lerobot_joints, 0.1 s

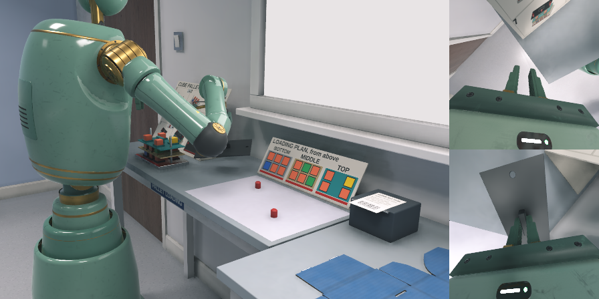R joints 42 44 -39 130 92 -122 -37, 443 -192 100, 28 16 -95, 64 70 31, 11. L joints 96 84 -88 121 121 -105 20, 402 401 156, 1 0 -100, -77 -64 -1, 20. Torso joints 254. Base. Camera -352 -1349 441, 55 79 -25, 82 -57 0
{"right_j1.pos": 42.0, "right_j2.pos": 44.1, "right_j3.pos": -38.5, "right_j4.pos": 130.0, "right_j5.pos": 92.2, "right_j6.pos": -121.6, "right_j7.pos": -37.4, "right_grip.pos": 10, "left_j1.pos": 95.8, "left_j2.pos": 84.1, "left_j3.pos": -87.6, "left_j4.pos": 120.6, "left_j5.pos": 120.9, "left_j6.pos": -105.3, "left_j7.pos": 19.8, "left_grip.pos": 18, "t1.pos": 254.3, "forward.pos": 0.0, "left.pos": 0.0, "turn_left.pos": 0.0}

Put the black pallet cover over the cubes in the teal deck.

{"right_j1.pos": 41.1, "right_j2.pos": 45.7, "right_j3.pos": -36.8, "right_j4.pos": 131.6, "right_j5.pos": 93.1, "right_j6.pos": -119.8, "right_j7.pos": -47.5, "right_grip.pos": 0, "left_j1.pos": 95.8, "left_j2.pos": 84.1, "left_j3.pos": -87.6, "left_j4.pos": 120.7, "left_j5.pos": 120.9, "left_j6.pos": -105.3, "left_j7.pos": 19.9, "left_grip.pos": 18, "t1.pos": 254.3, "forward.pos": 0.1, "left.pos": 0.0, "turn_left.pos": 0.0}
